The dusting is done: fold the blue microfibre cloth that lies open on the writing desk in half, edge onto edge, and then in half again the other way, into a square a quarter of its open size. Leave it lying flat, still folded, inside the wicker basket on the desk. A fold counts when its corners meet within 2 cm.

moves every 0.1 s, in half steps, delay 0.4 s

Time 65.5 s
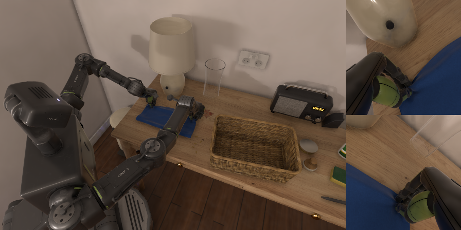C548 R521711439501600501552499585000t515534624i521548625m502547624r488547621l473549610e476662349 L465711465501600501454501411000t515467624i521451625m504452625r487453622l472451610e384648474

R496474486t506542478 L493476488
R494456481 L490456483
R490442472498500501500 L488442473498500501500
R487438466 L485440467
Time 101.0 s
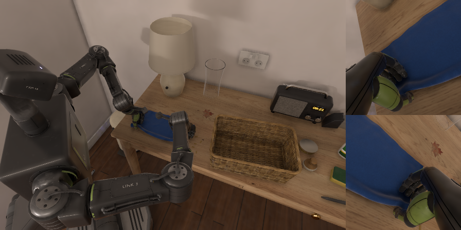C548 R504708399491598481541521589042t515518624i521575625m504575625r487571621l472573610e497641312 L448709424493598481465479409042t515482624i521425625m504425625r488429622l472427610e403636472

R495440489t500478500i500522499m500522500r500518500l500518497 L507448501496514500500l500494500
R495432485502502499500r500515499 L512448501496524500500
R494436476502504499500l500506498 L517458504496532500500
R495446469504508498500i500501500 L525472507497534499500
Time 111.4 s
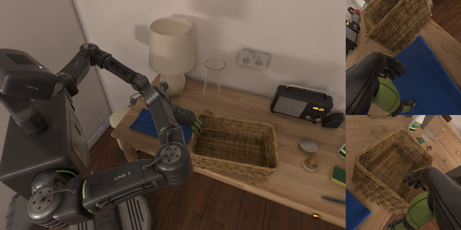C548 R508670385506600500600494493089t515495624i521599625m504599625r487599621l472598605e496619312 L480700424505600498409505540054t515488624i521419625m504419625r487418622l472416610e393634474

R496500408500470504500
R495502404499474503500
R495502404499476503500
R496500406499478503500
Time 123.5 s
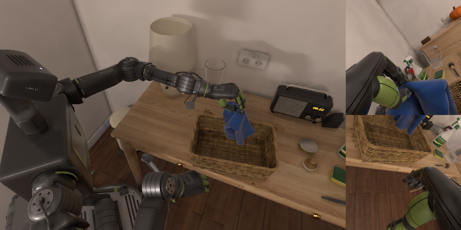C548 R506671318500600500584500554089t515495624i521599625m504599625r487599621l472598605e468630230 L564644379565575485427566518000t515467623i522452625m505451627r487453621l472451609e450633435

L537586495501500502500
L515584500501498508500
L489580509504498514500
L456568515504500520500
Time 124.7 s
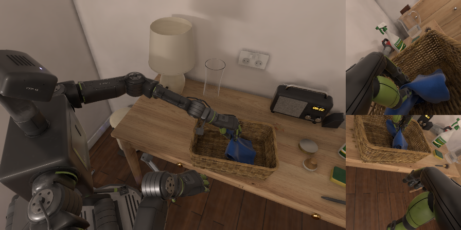C548 R506671318500600500584500555089t515495624i521599625m504599625r487599621l472598605e468630230 L555690382535593492409535521000t515467623i521452625m505452626r487453621l472451609e451645430

L458538510507500530500e507494490
L469526505506500524500e506494489
L480514504503500516500e505496491
L488506503
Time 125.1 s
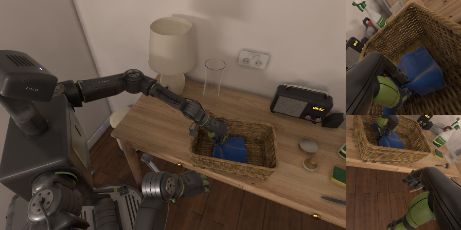C548 R506671318500600500584500554089t515495624i521599625m504599625r487599621l472598605e468630230 L544701385513599497403513522000t515467623i521453625m505452626r487453621l472451609e450644433

L495500502502500504500
hold
L498498501500500500500
L500498500
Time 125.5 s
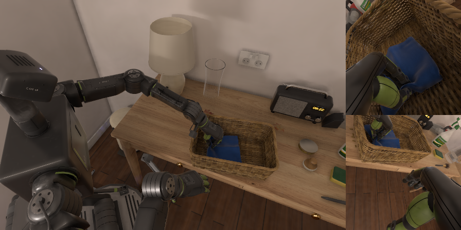C548 R506671318500600500584500554089t515495624i521599625m504599625r487599621l472598605e468630230 L539705386501600500403501523000t515467623i521453625m505452626r487453621l472451609e451643432

L502500499498500496500
L508504499499500492500
L514504498497500488500
L518502496497500488500
L518500496497500488500
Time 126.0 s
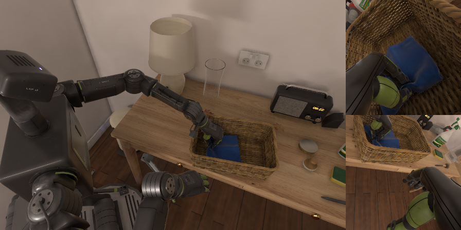C548 R506671318500600500584500554089t515495624i521599625m504599625r487599621l472598605e468630230 L540705385501600500403501523000t515467623i521453625m505452626r487453621l472451609e451643432

L517500495498500490500
L513500499499500492500
L508498499499500494500
L503498501
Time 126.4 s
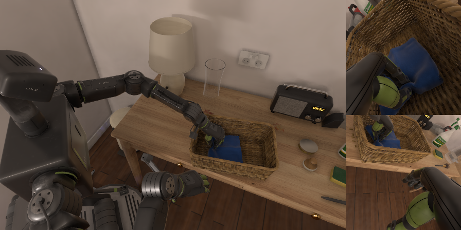C548 R506671318500600500584500554089t515495624i521599625m504599625r487599621l472598605e468630230 L544706385508600498403509523000t515467623i521453625m505452626r487453621l472451609e451646431

hold
hold
L500484500499500498500
L504466500498500496500
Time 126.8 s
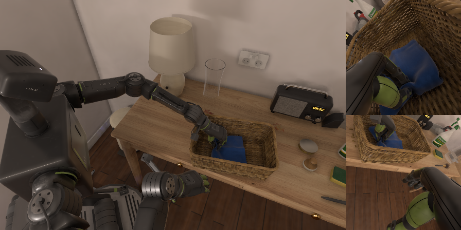C548 R506671318500600500584500554089t515495624i521599625m504599625r487599621l472598605e468630230 L547706384514599497404514523000t515467623i521453625m505452626r487453621l472451609e451647430

L512448497499500494500
L516440497499500492500
L522438495499500492500
L526440495499500492500e510472483
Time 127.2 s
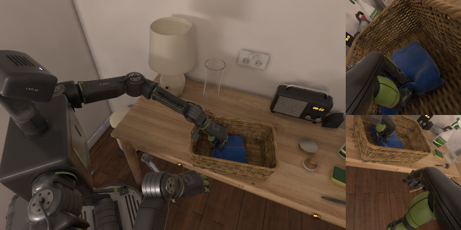C548 R506671318500600500584500554089t515495624i521599625m504599625r487599621l472598605e468630230 L547703384515599497404515523000t515467623i521453625m505452626r487453621l472451609e451645430

L529446492497500493500
L527454492498500495500
L522468495500500496500t505464482
L514476498500500496500
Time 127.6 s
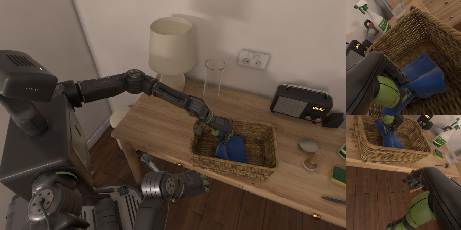C548 R506671318500600500584500554089t515495624i521599625m504599625r487599621l472598605e468630230 L553691383520598496405521522000t515466623i521453625m505452626r487453621l472451609e453640428

hold
hold
hold
L498498501
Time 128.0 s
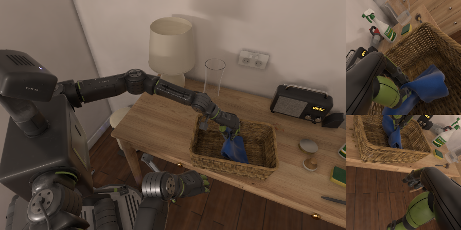C548 R506671318500600500584500554089t515495624i521599625m504599625r487599621l472598605e468630230 L558684381523597495406524522000t515466623i521452625m505453626r487453621l472451609e455638424

hold
hold
hold
L496482500
L494464501
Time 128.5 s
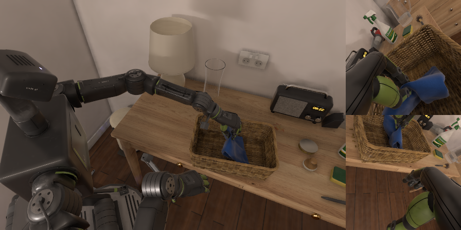C548 R506671318500600500584500555089t515495624i521599625m504599625r487599621l472598605e468630230 L558683381524597495406524522000t515466623i521452625m505453626r487453621l472451609e455638424

L488448503501500502500
L480442504
L469442503500500504500
L457452506501500506500e485464531
L445464509501500506500e482468539
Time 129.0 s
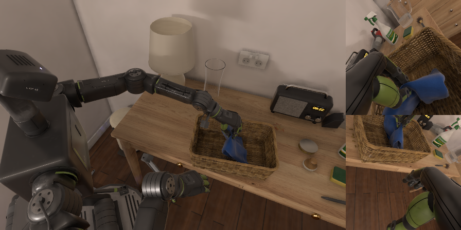C548 R506671318500600500584500554089t515495624i521599625m504599625r487599621l472598605e468630230 L557677381523597495405524522000t515466623i521452625m505453626r487453621l472451609e455635425

L439478511501500508500e474478544
L435490511502500510500e473484543
L437494510502500510500e475484537
L442498512502500510500
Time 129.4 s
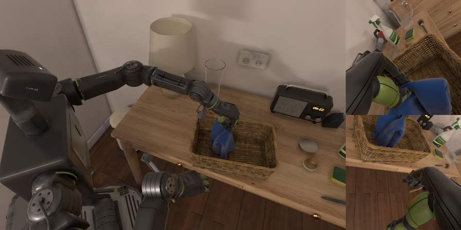C548 R506671318500600500584500555089t515495624i521599625m504599625r487599621l472598605e468629230 L551668382521598496405521522000t515466623i521452625m505453626r487453621l472451609e451627432

L448498512501502508500
L462500508501502506500
L475500507500500504500
L486500504
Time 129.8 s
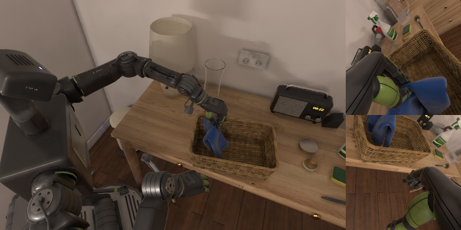C548 R506671318500600500584500555089t515495624i521599625m504599625r487599621l472598605e468630230 L537666385515599497404515522000t515466623i521452625m505453626r487453621l472451609e445624441

L494498501501500502500
L496498502
hold
hold
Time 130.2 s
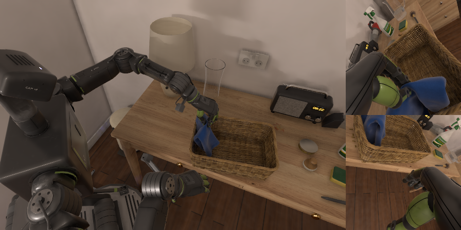C548 R506671318500600500584500554089t515495624i521599625m504599625r487599621l472598605e468630230 L530667386511599498403511523000t515466623i521452625m505453626r487453621l472451609e443624444

hold
hold
L499496503
hold
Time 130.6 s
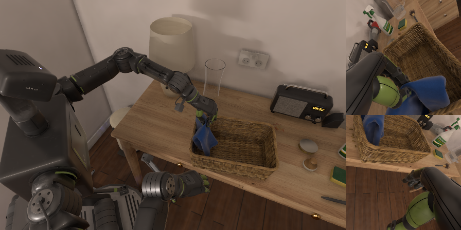C548 R506671318500600500584500554089t515495624i521599625m504599625r487599621l472598605e468630230 L530667386510599498403511523000t515466623i521452625m505453626r487453621l472451609e443624444

hold
hold
hold
hold
